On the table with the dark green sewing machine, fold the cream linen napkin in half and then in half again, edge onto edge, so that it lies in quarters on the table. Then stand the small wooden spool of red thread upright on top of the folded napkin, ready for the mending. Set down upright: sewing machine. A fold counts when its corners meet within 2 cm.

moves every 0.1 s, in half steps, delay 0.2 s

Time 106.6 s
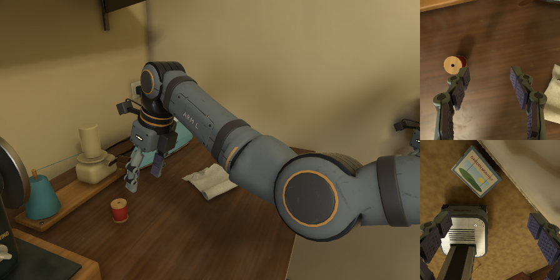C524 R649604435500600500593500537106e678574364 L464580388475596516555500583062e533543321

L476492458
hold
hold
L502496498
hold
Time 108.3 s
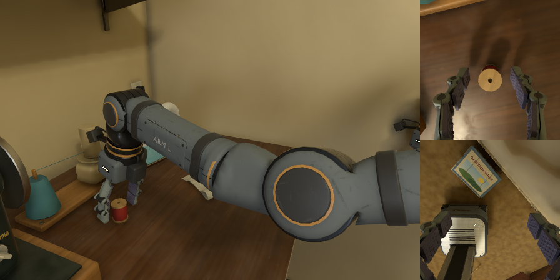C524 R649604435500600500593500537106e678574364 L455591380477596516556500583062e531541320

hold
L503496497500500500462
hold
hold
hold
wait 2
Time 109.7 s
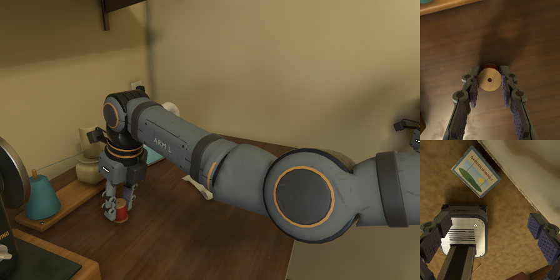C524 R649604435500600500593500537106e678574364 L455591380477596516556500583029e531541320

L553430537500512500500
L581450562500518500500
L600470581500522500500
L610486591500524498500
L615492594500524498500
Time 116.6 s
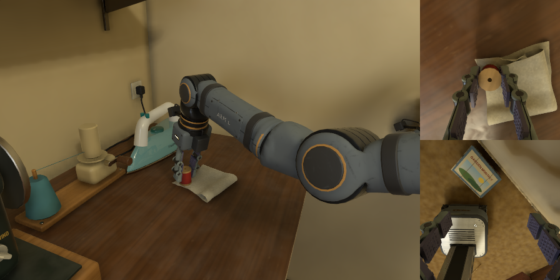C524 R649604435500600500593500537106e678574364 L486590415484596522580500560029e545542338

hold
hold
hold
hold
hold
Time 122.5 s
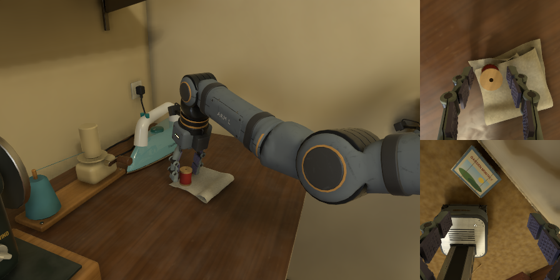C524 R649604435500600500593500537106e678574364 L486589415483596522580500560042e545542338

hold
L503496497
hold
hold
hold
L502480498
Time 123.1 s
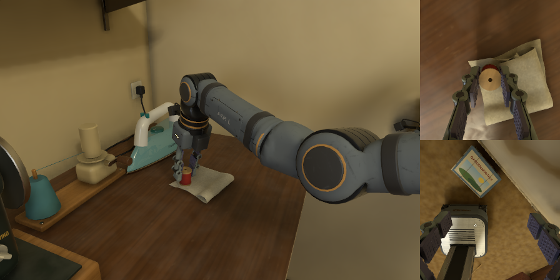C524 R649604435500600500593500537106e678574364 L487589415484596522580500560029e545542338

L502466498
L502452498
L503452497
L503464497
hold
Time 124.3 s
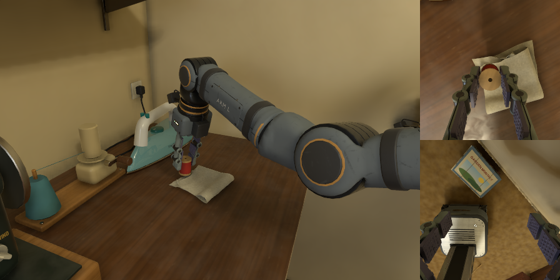C524 R649604435500600500593500537106e678574364 L486581415484596522580500560029e544540338

L480508492
L487514495
L495518495
L499520496
L502520498
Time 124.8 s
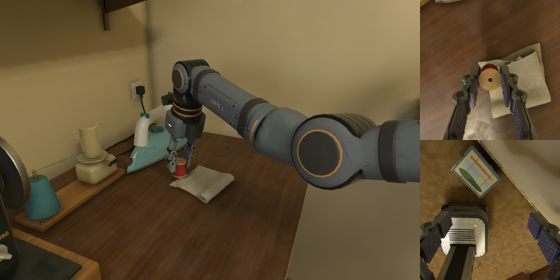C524 R649604435500600500593500537106e678574364 L483583414484596522580500560029e543537339

L502520498
L503520497
L503514497
L503508497
L503502497
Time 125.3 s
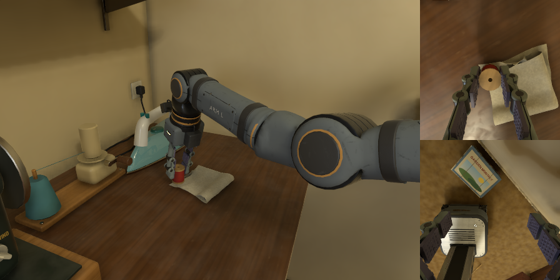C524 R649604435500600500593500537106e678574364 L482588414484596522580500560029e543537338

hold
hold
L503496497500500500523
hold
hold
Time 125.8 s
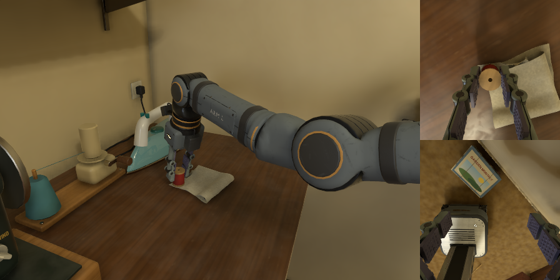C524 R649604435500600500593500537106e678574364 L482589414484596522580500560029e543538338

hold
hold
hold
L505488495
L508470492
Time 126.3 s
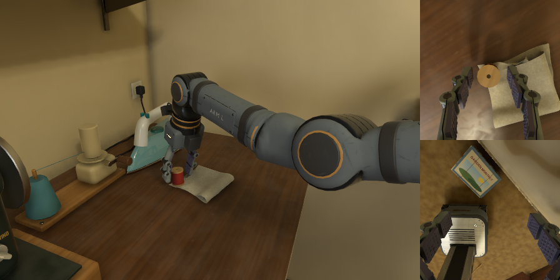C524 R649604435500600500593500537106e678574364 L482589414484596522580500560052e543537338

L507446484500502500500
L503426477500506500500
L488420466500514500500
L468424456500524500500
L455436453500528500500
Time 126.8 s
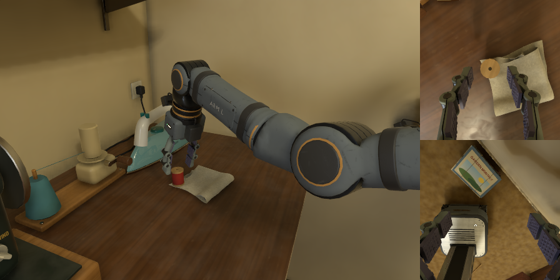C524 R649604435500600500593500537106e678574364 L482579412484596522581500558052e542539336

L456452456500528500500
L468468468500520500500
hold
L494490493500504500500
hold
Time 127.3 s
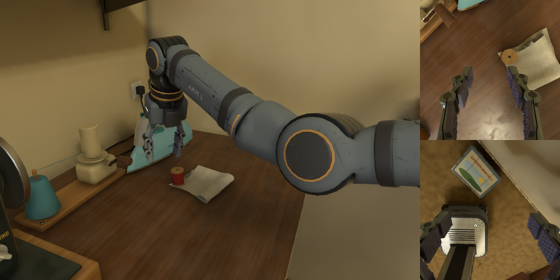C524 R649604435500600500593500537106e678574364 L475570404488596525590500544052e536535332

L502496498
hold
hold
hold
hold
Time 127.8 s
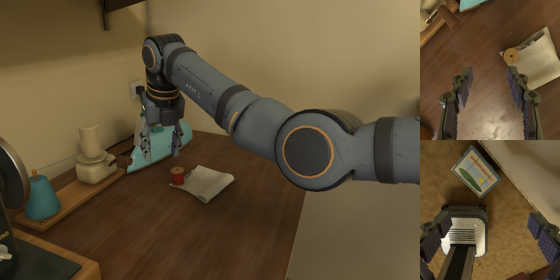C524 R649604435500600500593500537106e678574364 L474570404488596525590500544052e536534333

hold
hold
hold
hold
hold
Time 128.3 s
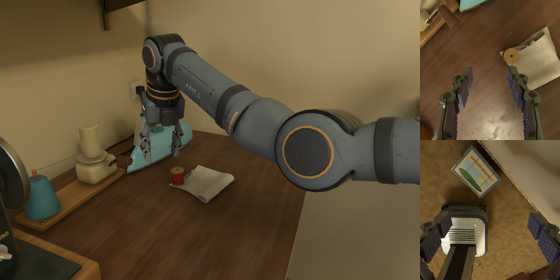C524 R649604435500600500593500537106e677574364 L474570404488596525590500544052e536534333

done
